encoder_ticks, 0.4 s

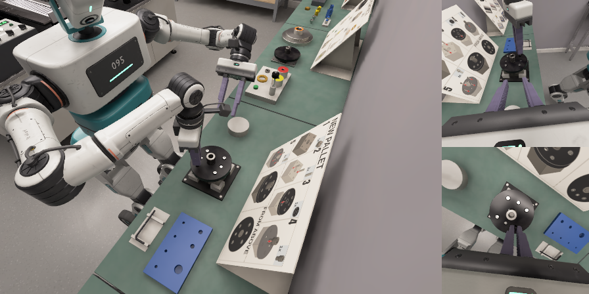R joints 98 26 -85 96 -82 98 47, 451 -84 112, 0 -1 -100, 40 -92 1, 8. L joints 48 52 -32 111 -77 76 -34, 452 110 147, 12 -78 -62, -99 -15 0, 40. Torso joints 315. Base. Camera 710 -409 695, -29 54 -79, 89 46 -1
3160,2339,1078,3138,1112,3160,2586,8,2598,2634,1678,3314,1176,2908,1657,40,315,0,0,2048

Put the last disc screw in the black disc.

3160,2341,1073,3141,1111,3153,2588,0,2599,2634,1679,3314,1176,2908,1658,40,315,0,0,2048
